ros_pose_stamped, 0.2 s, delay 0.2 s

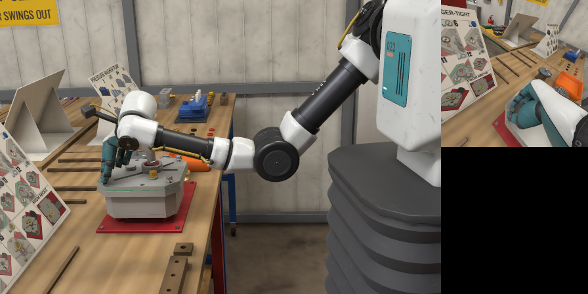R 612 -372 1018, 34 9 -94, 24 -97 0, 2, tips 15 34 125, 15 60 126, 7 43 74, -10 40 66, -21 39 60. Base. Camera 414 702 1442, -8 -94 -32, -99 10 -4
pose: {position: {x: 0.6118, y: -0.3718, z: 1.0183}, orientation: {x: -0.977, y: -0.119, z: -0.177, w: 0.024}}
gripper: {position: 0.0023}
thumb: {thumb_x: 0.0151, thumb_y: 0.0340, thumb_z: 0.1246}
index: {index_x: 0.0155, index_y: 0.0595, index_z: 0.1261}
middle: {middle_x: 0.0067, middle_y: 0.0432, middle_z: 0.0742}
ring: {ring_x: -0.0098, ring_y: 0.0403, ring_z: 0.0660}
little: {little_x: -0.0214, little_y: 0.0394, little_z: 0.0595}
base: {forward: 0.0000, left: 0.0000, turn_left: 0.000}

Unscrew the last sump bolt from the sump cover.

pose: {position: {x: 0.6121, y: -0.3718, z: 1.0180}, orientation: {x: -0.962, y: -0.227, z: -0.146, w: 0.032}}
gripper: {position: 0.0000}
thumb: {thumb_x: 0.0167, thumb_y: 0.0498, thumb_z: 0.1189}
index: {index_x: 0.0192, index_y: 0.0377, index_z: 0.1186}
middle: {middle_x: 0.0067, middle_y: 0.0432, middle_z: 0.0718}
ring: {ring_x: -0.0098, ring_y: 0.0403, ring_z: 0.0635}
little: {little_x: -0.0214, little_y: 0.0394, little_z: 0.0575}
